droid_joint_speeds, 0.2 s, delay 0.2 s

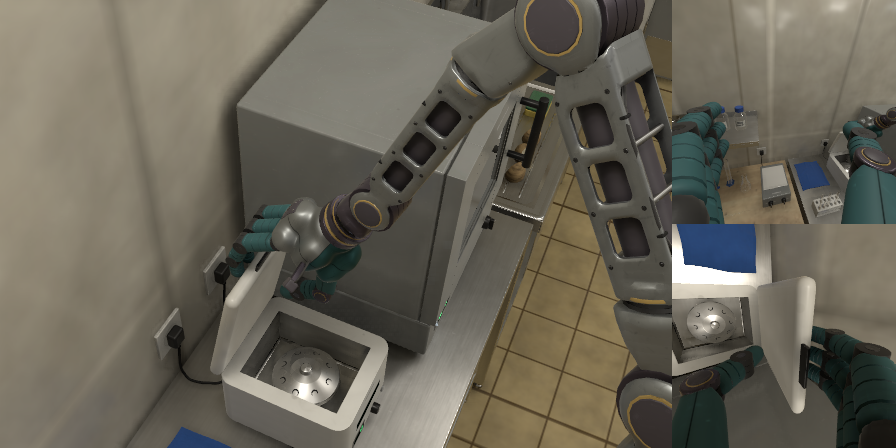R joints 67 16 3 125 -14 -13 -8, 385 -795 408, 40 -41 -82, 58 -58 57, 70, tips 0 -51 232, 37 48 235, 0 48 235, -37 48 235. L joints 3 3 -5 139 96 59 -57, 582 2 821, 51 -86 -7, -85 -52 5, 202, tips 0 120 232, 37 -117 234, 0 -117 234, -37 -117 234. Torso joints 480. Camera 633 119 1572, -26 -63 -74, -94 34 3

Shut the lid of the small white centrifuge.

[0.16, 0.14, -0.11, 0.48, -0.16, -0.79, -0.12, 0.65, 0.000, 0.000, 0.000, 0.000, 0.000, 0.000, 0.000, 0.000, 0.000, 0.000, 0.000, 0.000, 0.00, 0.00, 0.00, 0.00, 0.00, 0.00, 0.00, 0.00, 0.000, 0.000, 0.000, 0.000, 0.000, 0.000, 0.000, 0.000, 0.000, 0.000, 0.000, 0.000, 0.000]
